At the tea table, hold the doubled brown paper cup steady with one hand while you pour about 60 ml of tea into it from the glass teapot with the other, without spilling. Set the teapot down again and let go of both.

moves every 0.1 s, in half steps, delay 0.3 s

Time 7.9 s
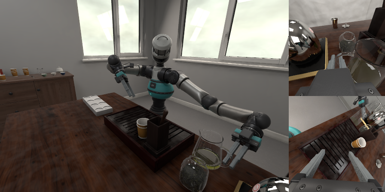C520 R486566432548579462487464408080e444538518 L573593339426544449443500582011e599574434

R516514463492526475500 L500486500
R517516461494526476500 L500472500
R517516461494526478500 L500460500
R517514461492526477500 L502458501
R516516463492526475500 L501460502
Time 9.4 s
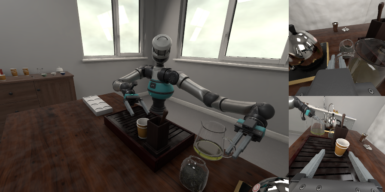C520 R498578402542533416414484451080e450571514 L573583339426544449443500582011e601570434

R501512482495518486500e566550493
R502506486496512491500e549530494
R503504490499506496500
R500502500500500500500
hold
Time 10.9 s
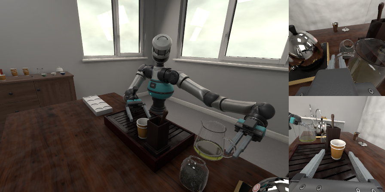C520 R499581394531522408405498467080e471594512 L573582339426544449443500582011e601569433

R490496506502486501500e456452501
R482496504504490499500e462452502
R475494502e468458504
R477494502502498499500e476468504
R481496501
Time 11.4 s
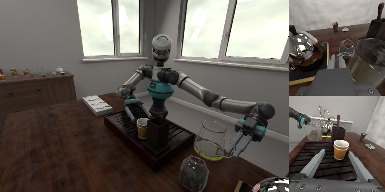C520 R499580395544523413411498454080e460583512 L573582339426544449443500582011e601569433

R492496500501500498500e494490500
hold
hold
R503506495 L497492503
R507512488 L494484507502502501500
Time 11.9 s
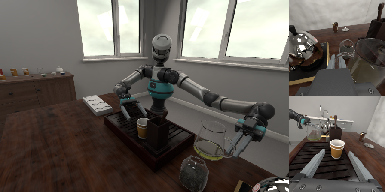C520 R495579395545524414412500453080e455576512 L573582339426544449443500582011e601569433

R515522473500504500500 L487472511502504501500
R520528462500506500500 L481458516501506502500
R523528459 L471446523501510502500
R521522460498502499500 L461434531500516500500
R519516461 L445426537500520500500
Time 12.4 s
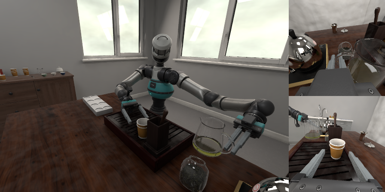C520 R497583391544524413411500455080e457576510 L571578340425544450444500583011e601569434

R516514465 L431422540498524501500
R513508474 L425430542494528500500
R509506484502502501497 L425438542492528498500
R504502493 L421440541486526498500e503466495
R501500498499500502497 L424444536484524498500
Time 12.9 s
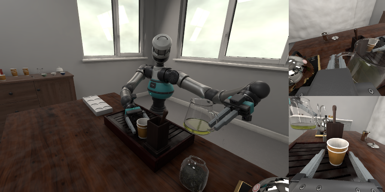C520 R502588381543524413410500456080e470577501 L559562348419543461457501590011e601564432

L453468523490516499500e497478495
R500500500500500500497 Le489502493
Le488514493
R500500500500500500497 Le488512493
L500498500e484512491
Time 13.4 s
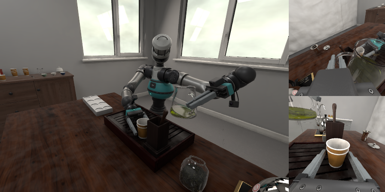C520 R503588379542524413410500456071e473576499 L540547358413542475479514597011e601555431

R500498500500500500497 L488490505498504499500e480510490
L457474513488512499500
R500500500500500500497 L432456521478520498500
L427444526473522499500
R500500500500500500497 L427444524472520503500
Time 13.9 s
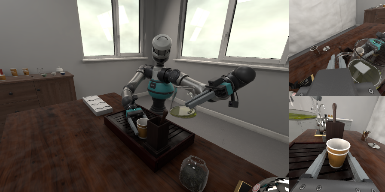C520 R504589379542524413410500456065e473576499 L538546358412541476482516597011e597559428

L428452520472520505500
R499500502500500500497 L429458516472520505500
L428462512472520505500
R500500500500500500497 L427466510472520505500
L430472506471520507500
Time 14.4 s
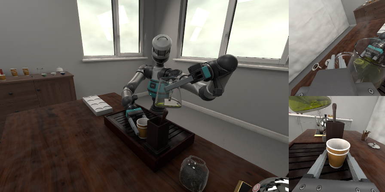C520 R504589379542524413410500456059e473576499 L520534364408536483498539592011e589556424

R500500500500500500497 L435478501471518509500
L438486498473518509500
R500500500500500500497 L441494497473518509500
L446500494472518511500
L455508490472516513500
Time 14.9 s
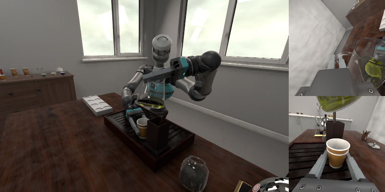C520 R504588379542524413410500456054e473576499 L499526366404526492512567574010e573555419

L462520488471514515500
L473528486472510513500
L482534489474508512500
L494532492478506513500
L500530494481502509500
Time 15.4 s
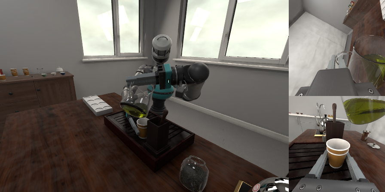C520 R503588379542524413410500456054e473576499 L486529363401513502513585550010e560554418

L501522498486502507500
R499500502 L502512501491502504500
L502508499
L502502501498500501500
hold
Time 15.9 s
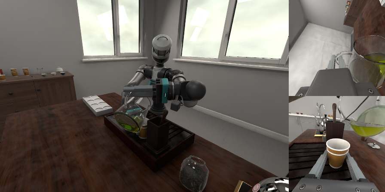C520 R504588379542524413410500456054e473576499 L484536361400505504506594533010e558560419

hold
hold
hold
L501498502498500501500
L501498504493500502500
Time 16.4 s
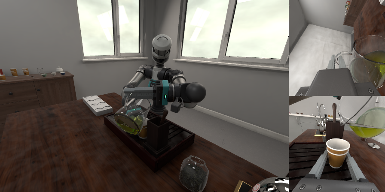C520 R503588379542524413410500456054e473576499 L484537361400504504505595531010e558562419

L500498506491500504500
L500498506490500506500
L502496507490500508500
L500496506490500508500
L500498506490500506500
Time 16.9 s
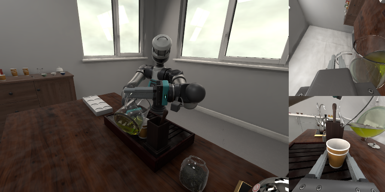C520 R503588379542524413410500456054e473576499 L484537362400502504503596527010e559563419

L502498507491500504500
L504498507493500504500
L504498507493502504500
L504498507493502502500
L504496507495500503500
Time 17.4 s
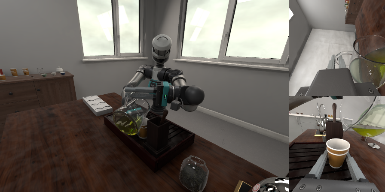C520 R503588379542524413410500456054e473576499 L485537364400497504498598518010e560567420

L504498507495500505500
L504500507495500503500
L503498505495500503500
L505496503495500503500
L503496505495500503500
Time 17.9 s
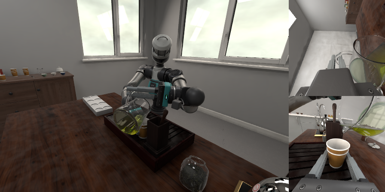C520 R503588379542524413410500456054e473576499 L486537366400494505495599512010e561570421

L503496505495500503500
L503498505495500503500
L502496507495500503500
L500496506495500503500
L500498506495500503500
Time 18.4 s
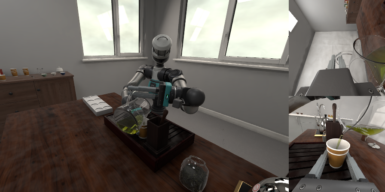C520 R503588379542524413410500456054e473576499 L487536367400492505493599508010e562572422

L500498506495500503500
L502498507
L503498505497500503500e510502503
L505498503495500503500
L503498503
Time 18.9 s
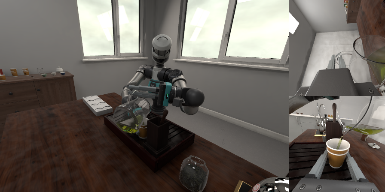C520 R503588379542524413410500456054e473576499 L487536369401490505491599504010e563574422

L501498502498500501500
L501498502497500503500
hold
L501500502
L501500502498500499500
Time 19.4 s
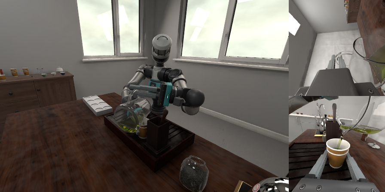C520 R503588379542524413410500456054e473576499 L488536369401489505489599501010e564575423

L499498502
hold
hold
hold
hold
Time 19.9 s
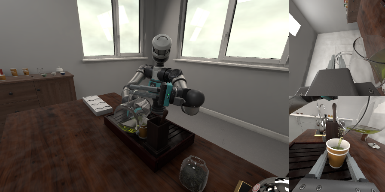C520 R503588379542524413410500456054e473576499 L488536370401488506488599500010e565575423

hold
hold
hold
hold
hold
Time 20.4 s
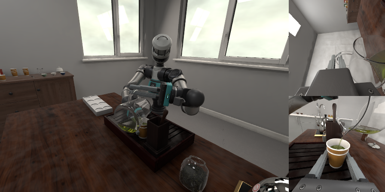C520 R503588379542524413410500456054e473576499 L488536370401488506488599500010e565575423

hold
hold
L499500498502500501500
L497500495504500499500
L493500488510500494500
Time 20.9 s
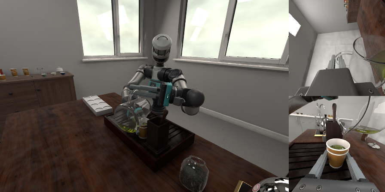C520 R503588379542524413410500456054e473576499 L488536370401488506488599500010e565575423

L491500481515500491500
L486500476520500489500
L484498473524500486500
L487488480529498485500
L491476487531496484500
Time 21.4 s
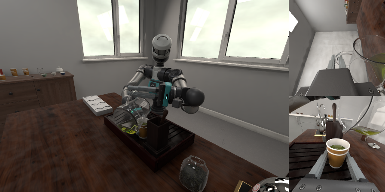C520 R503588379542524413410500456054e473576499 L486536367400493505493599510010e563572422

L501460498531494484500
L511450507531492485500
L524456512531490485500
R500500500 L535468516529488485500
L546480514528484487500
